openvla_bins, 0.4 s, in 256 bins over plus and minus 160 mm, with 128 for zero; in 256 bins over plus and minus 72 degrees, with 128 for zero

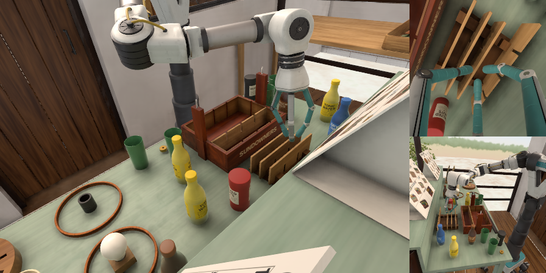R 253 -4 702, 19 85 49, 64 28 -72, 21, tips 0 -17 199, 15 9 199, -14 8 199. Base. Camera 566, -9 -79 -60

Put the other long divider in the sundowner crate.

161 151 118 127 129 127 30 128 128 128 128 128 128 128 128 128 128 128 128
